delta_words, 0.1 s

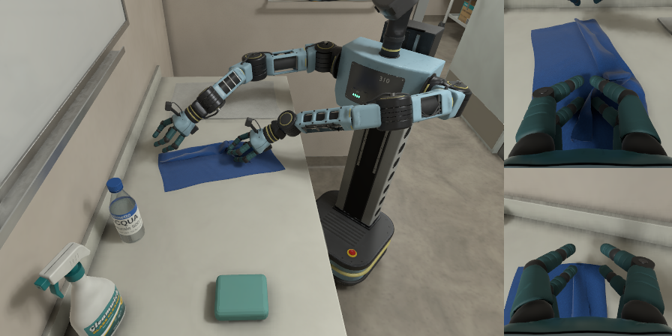R -301 681 904, -77 59 -24, -29 0 96, 33, tips 19 -25 131, 19 25 131, -19 25 131, -19 -25 131. L -57 727 904, -83 56 2, 2 0 100, 7, tips 19 10 131, 19 -13 131, -19 -13 131, -19 13 131. Camera 1657, 0 66 75, 100 -1 0

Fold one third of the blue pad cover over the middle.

R right 0 open 1t500500500i500500500m500500499r500500499 L right 0 close 7t500494500i500505500m500505500r500495500
